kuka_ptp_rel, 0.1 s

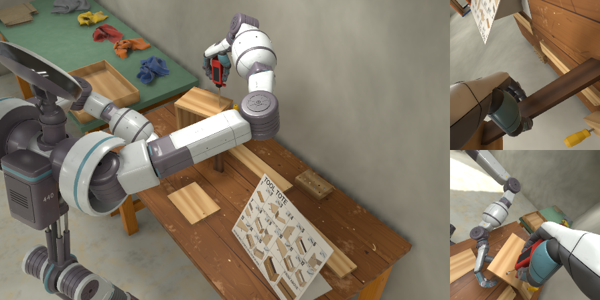R joints 118 44 -93 82 126 -77 -53, 727 -170 531, 1 -5 -100, 0 100 -5, 35, tips 21 30 153, 29 85 154, 5 86 154. L joints 85 23 -113 101 -45 -52 32, 723 -151 220, 100 -5 0, 5 100 0, 43, tips 21 -32 153, 30 -95 154, 5 -95 154. Torso joints 540. Base. Camera -608 -969 1500, 65 38 -66, 49 -87 -1

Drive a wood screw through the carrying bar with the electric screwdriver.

R: PTP_REL {A1 -0.03, A2 0.01, A3 -0.26, A4 0.02, A5 0.07, A6 0.23, A7 -0.16}
R: GRIP(20.0)
L: PTP_REL {A1 0.00, A2 -0.02, A3 0.00, A4 -0.06, A5 0.00, A6 0.03, A7 0.03}
L: GRIP(28.1)
